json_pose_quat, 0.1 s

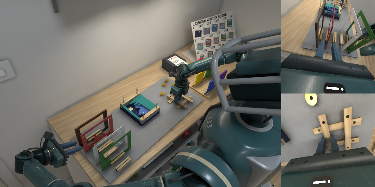R 418 -275 829, 0 1 -100, -3 -100 -1, 17. L 532 320 903, -3 -88 -48, -100 3 0, 24. Base. Camera 9 515 1694, 48 -55 -69, -73 -68 3
{"right": {"position": [0.418, -0.275, 0.829], "rotation": [0.003, -1.000, 0.017, 0.002], "gripper": 0.017}, "left": {"position": [0.532, 0.320, 0.903], "rotation": [0.364, 0.598, -0.620, 0.355], "gripper": 0.024}, "base": [0.000, 0.000, 0.000]}

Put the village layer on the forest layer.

{"right": {"gripper": 0.000}, "left": {"position": [0.532, 0.308, 0.896]}}
